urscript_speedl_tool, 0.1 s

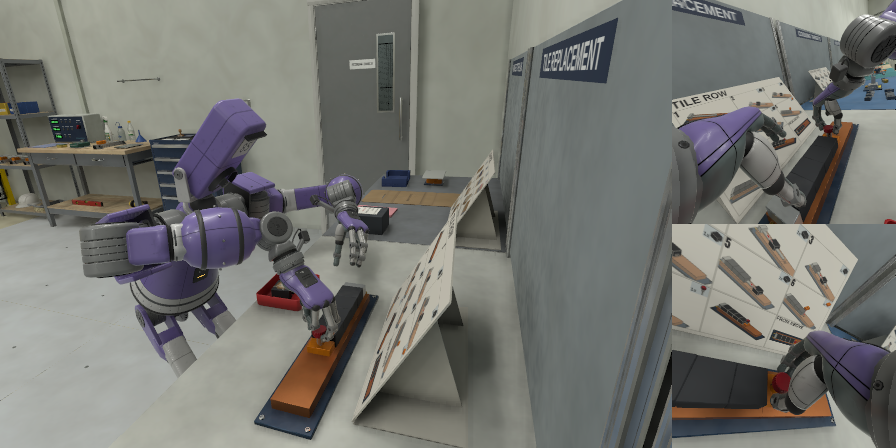R -57 479 679, -1 100 0, 73 0 -69, 32, tips 15 23 124, 24 70 125, 6 70 125, -10 42 61. L 5 423 879, -17 84 -51, -48 38 79, 86, tips 15 4 124, 24 -97 126, 7 -97 125, -10 -40 66. Base. Camera 561, -2 35 94, 100 5 0

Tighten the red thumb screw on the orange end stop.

speedl(in_tool([0.004, -0.001, -0.005, 0.01, 0.00, -1.97]), a=5) # right
rq_move(170) # right
set_thumb([0.000, 0.000, 0.000]) # right
set_index([0.002, 0.011, 0.000]) # right
set_middle([0.000, 0.000, 0.000]) # right
set_ring([0.000, -0.002, 0.017]) # right
speedl(in_tool([0.000, 0.000, 0.000, 0.00, 0.00, 0.00]), a=5) # left
rq_move(26) # left
set_thumb([0.000, 0.000, 0.000]) # left
set_index([0.000, 0.000, 0.000]) # left
set_middle([0.000, 0.000, 0.000]) # left
set_ring([0.000, 0.000, 0.000]) # left
set_base([0.000, 0.000, 0.00])
